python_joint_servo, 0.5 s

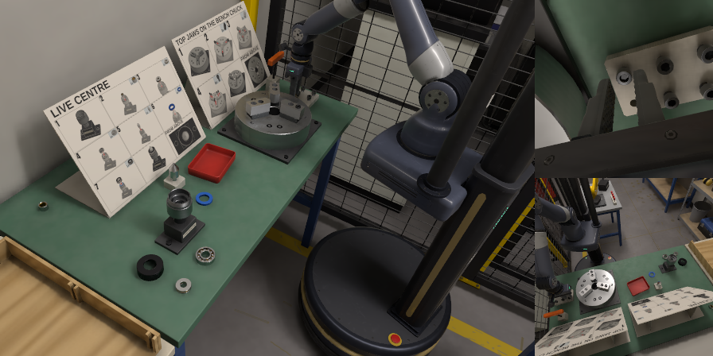R joints -5 51 83 0 46 -12, 546 42 55, 0 0 -100, 29 -96 0, 22. Torso joints 529. Base. Camera -291 1123 863, 47 -57 -67, -70 -71 11
arm.servo_j([-0.085, 0.899, 1.442, 0.003, 0.799, -0.208])
arm.gripper.move(0.022)
torso.move(0.529)
base.move(0.000, 0.000, 0.000)

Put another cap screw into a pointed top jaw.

arm.servo_j([-0.084, 0.924, 1.441, 0.003, 0.775, -0.209])
